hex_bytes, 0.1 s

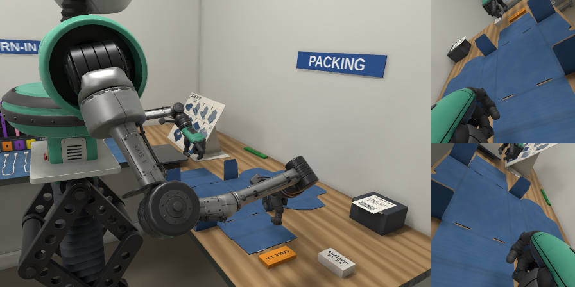R 171 455 773, -2 100 9, -19 -9 98, 29, tips 16 17 107, 16 77 108, 6 43 74, -10 40 66, -21 39 60. L -75 455 1216, 7 100 -6, -73 9 68, 28, tips 16 -17 107, 16 -77 107, 6 -44 74, -9 -40 66, -22 -40 60. Base. Camera 524, 1 30 95, 100 -4 0

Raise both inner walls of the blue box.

7F27DA817800800800B338008008008008008008008008008008008008008008007F6831828800800800B39800800800800800800800800800800800800800800800800800800
